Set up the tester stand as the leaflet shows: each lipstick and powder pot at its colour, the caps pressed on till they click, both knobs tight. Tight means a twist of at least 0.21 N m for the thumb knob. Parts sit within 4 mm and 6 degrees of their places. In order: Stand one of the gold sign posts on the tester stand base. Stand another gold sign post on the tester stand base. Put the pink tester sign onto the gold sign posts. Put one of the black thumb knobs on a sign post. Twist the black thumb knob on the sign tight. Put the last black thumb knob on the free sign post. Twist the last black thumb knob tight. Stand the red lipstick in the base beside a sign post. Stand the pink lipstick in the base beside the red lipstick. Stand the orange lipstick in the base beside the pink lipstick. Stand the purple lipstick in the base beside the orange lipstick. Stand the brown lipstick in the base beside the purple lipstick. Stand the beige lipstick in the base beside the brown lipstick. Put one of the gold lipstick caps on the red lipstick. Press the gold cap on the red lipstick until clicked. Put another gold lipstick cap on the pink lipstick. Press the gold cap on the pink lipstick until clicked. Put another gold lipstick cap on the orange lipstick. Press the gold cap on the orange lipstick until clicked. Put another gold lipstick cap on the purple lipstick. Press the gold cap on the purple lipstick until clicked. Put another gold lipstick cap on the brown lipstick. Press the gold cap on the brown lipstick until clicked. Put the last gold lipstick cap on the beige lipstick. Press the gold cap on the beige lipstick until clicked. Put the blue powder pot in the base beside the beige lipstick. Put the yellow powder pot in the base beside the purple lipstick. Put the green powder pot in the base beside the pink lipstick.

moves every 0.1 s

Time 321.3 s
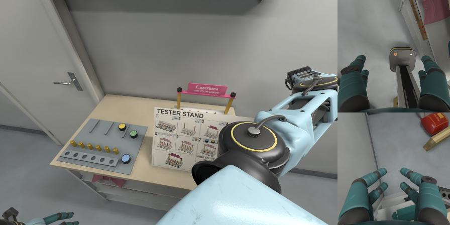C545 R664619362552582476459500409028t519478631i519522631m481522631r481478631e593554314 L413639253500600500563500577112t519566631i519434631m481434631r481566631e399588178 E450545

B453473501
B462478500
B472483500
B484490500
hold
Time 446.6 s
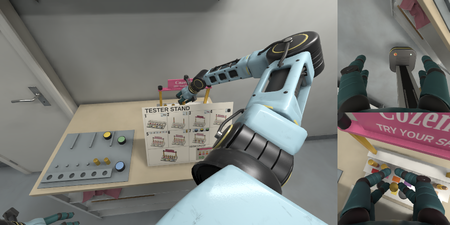C545 R524628404472586543590509542006t519487630i519509629m481516631r481484631e576537329 L414640253500600500563500577112t519566631i519434631m481434631r481566631e400588178 E450545

R537510526505509492500
R523506525505507494500r500506498
R512502518
R505500510502502497500
R502499503
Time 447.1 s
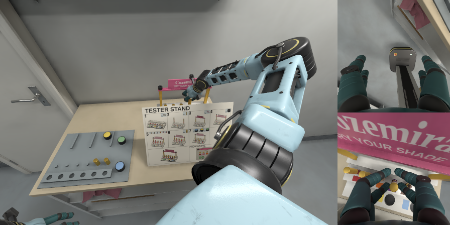C545 R532631412481585549594501535006t519487630i519509629m481516631r481484631e576540331 L414640253500600500563500577112t519566631i519434631m481434631r481566631e400588177 E450545

hold
hold
hold
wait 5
R499498497
hold
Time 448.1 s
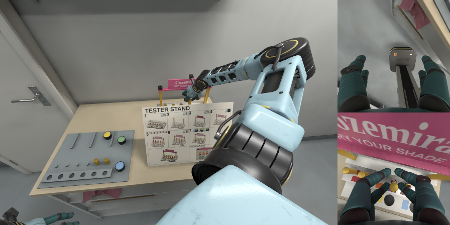C545 R532631412482585549594500535006t519487630i519509629m481516631r481484631e575540331 L414640253500600500563500577112t519566631i519434631m481434631r481566631e400588177 E450545

hold
hold
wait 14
R500500501501500501500
R500501503501500502500
R501502503501500502500
